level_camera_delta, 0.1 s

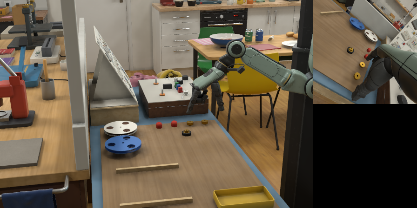R 181 581 1548, 0 100 0, -98 0 -18, 80, tips 20 -11 148, 22 124 149, 7 53 95, -13 48 80. Base. Camera 656, -1 34 94, 100 2 0

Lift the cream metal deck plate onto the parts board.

R500500500500500500502t500499500i497501500m500499495r500500500 B500500500
